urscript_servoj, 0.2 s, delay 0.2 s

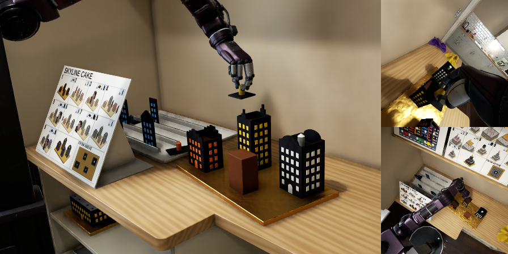R joints 34 121 -98 79 100 -63 126, -34 -672 230, 0 0 -100, -98 -21 0, 13, tips 13 27 104, 20 52 105, 5 52 105, -8 33 54, -18 33 49. Torso joints 771. Base. Camera -976 -78 486, 86 -40 -31, -44 -89 -8
servoj([0.5937, 2.1113, -1.7073, 1.3710, 1.7475, -1.1026, 2.2050])
rq_move(215)
set_thumb([0.013, 0.027, 0.104])
set_index([0.020, 0.052, 0.105])
set_middle([0.005, 0.052, 0.105])
set_ring([-0.008, 0.033, 0.054])
set_little([-0.018, 0.033, 0.049])
set_torso([0.771])
set_base([0.000, 0.000, 0.0000])

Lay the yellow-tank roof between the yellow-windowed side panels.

servoj([0.6537, 2.0858, -1.8295, 1.2175, 1.8614, -1.1323, 2.1516])
rq_move(220)
set_thumb([0.013, 0.028, 0.104])
set_base([0.000, 0.000, 0.0001])
